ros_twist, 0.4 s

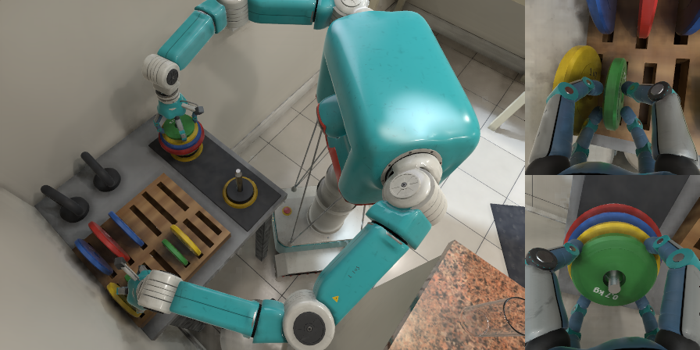R 555 -119 872, 1 1 -100, 95 30 1, 86, tips 0 -49 123, 52 0 123, 0 50 123, -47 0 123. L 662 341 820, 49 -21 -85, -4 -98 21, 33, tips 0 23 123, 23 0 123, 0 -23 123, -23 0 123. Base. Camera 382 499 1670, -7 -47 -88, -99 11 2

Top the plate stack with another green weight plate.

right_twist: {linear: {x: 0.000, y: 0.000, z: 0.000}, angular: {x: 0.00, y: 0.00, z: 0.00}}
right_gripper: {position: 0.093}
right_thumb: {thumb_x: 0.000, thumb_y: -0.053, thumb_z: 0.005}
right_index: {index_x: 0.077, index_y: 0.000, index_z: 0.010}
right_middle: {middle_x: 0.006, middle_y: 0.073, middle_z: 0.011}
right_ring: {ring_x: -0.073, ring_y: 0.000, ring_z: 0.014}
left_twist: {linear: {x: 0.000, y: 0.000, z: 0.000}, angular: {x: 0.00, y: 0.00, z: 0.00}}
left_gripper: {position: 0.009}
left_thumb: {thumb_x: 0.000, thumb_y: -0.011, thumb_z: 0.000}
left_index: {index_x: -0.013, index_y: 0.000, index_z: 0.000}
left_middle: {middle_x: 0.000, middle_y: 0.013, middle_z: 0.000}
left_ring: {ring_x: 0.008, ring_y: 0.000, ring_z: -0.001}
cmd_vel: {linear: {x: 0.000, y: 0.000}, angular: {z: 0.000}}
